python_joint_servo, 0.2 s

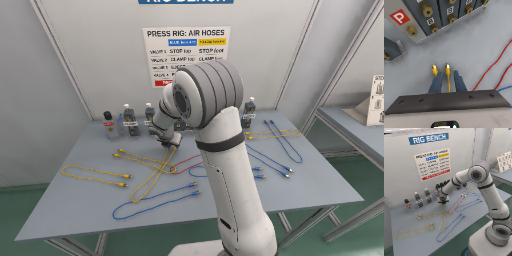R joints -26 26 112 -39 31 84, 579 175 848, 38 -18 -91, -42 -91 0, 28. Torso joints 390. Base. Head -6 40. Camera 8 141 1431, 76 -8 -64, -10 -99 0
arm.servo_j([-0.459, 0.457, 1.962, -0.687, 0.546, 1.460])
arm.gripper.move(0.028)
torso.move(0.390)
base.move(0.000, 0.000, 0.000)
head.move(-0.103, 0.697)

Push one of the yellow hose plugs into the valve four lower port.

arm.servo_j([-0.457, 0.469, 1.959, -0.697, 0.538, 1.469])
base.move(0.000, 0.000, 0.001)
head.move(-0.102, 0.698)
